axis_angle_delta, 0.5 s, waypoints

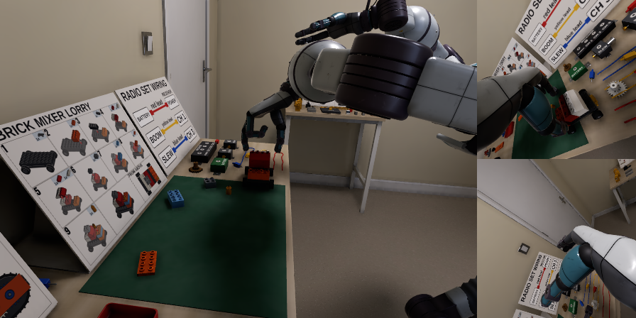R 482 -538 450, 97 7 -25, 1 -98 -22, 119, tips 21 -14 152, 30 130 154, 6 130 155. L 645 -356 117, 5 29 -96, -98 19 0, 50, tips 22 -10 153, 21 -106 155, 9 -55 92. Base. Camera 825 539 414, -11 -93 -35, -99 11 4

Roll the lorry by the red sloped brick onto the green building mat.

right position: 0.0 0.0 0.0
left position: 0.2 -0.8 0.0; rotation: -0.98 0.09 -0.18 1.8; gripper: 5.0; thumb: 0.0 0.0 0.0; index: 0.0 0.0 0.0; middle: 0.0 0.0 0.0
base: 0.0 0.0 0.0
